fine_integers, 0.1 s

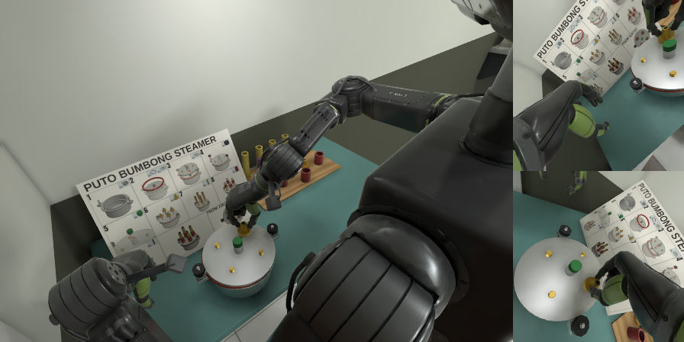R 389 108 942, 0 0 -100, 74 67 0, 7, tips 17 31 124, 16 63 125, 7 44 69, -10 42 62, -21 40 56. L 369 369 972, 0 0 -100, -93 36 0, 41, tips 15 -19 124, 23 -75 125, 6 -75 125, -10 -40 66, -22 -39 60. Base. Camera 11 356 1470, 61 -49 -62, -66 -75 -6
38930,10801,94200,12763,28665,13,741,1688,3143,12395,1559,6322,12521,668,4447,6886,-994,4172,6191,-2140,4037,5593,36884,36883,97169,-17827,25843,6,4056,1511,-1930,12403,2344,-7474,12532,648,-7499,12505,-968,-4008,6638,-2161,-3934,5997,0,0,0

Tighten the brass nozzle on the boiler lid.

38906,10817,94210,12766,28665,18,1152,926,2950,12397,2158,6471,12522,666,4441,6814,-996,4173,6205,-2067,4044,5521,36878,36896,97167,-17824,25837,19,4079,1522,-1914,12414,2340,-7387,12484,602,-7503,12515,-972,-4046,6614,-2144,-3890,5969,3,-10,-3
